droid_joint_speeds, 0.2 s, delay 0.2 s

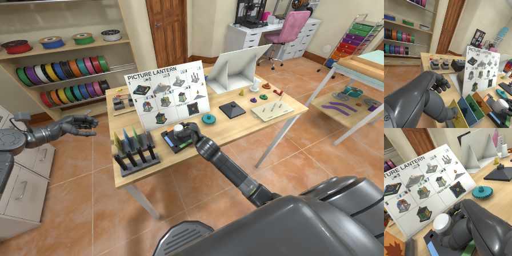R joints 3 19 -20 110 -10 -44 104, 518 -154 925, 62 61 -48, 70 -72 -1, 30, tips 16 15 124, 16 75 125, 6 45 63, -10 43 56, -22 41 51. L joints 41 38 -27 77 91 -56 18, 582 196 1030, -7 -82 -57, -100 9 0, 50, tips 15 -14 124, 21 -79 126, 4 -79 125, -12 -80 122, -28 -82 109. Torso joints 376. Base. Head -23 48. Camera 65 -29 1467, 61 -26 -75, -38 -92 0

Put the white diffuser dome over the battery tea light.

[0.00, 0.00, 0.00, 0.00, 0.00, 0.00, 0.00, 0.64, 0.001, -0.010, 0.001, 0.000, 0.015, 0.001, 0.000, 0.000, 0.000, 0.000, 0.000, 0.000, 0.000, 0.000, 0.000, 0.00, 0.00, 0.00, 0.00, 0.00, 0.00, 0.00, 0.48, 0.000, 0.000, 0.000, 0.000, 0.000, 0.000, 0.000, 0.000, 0.000, 0.000, 0.000, 0.000, 0.000, 0.000, 0.000, 0.000, 0.000, 0.000, 0.00, 0.00, 0.00]
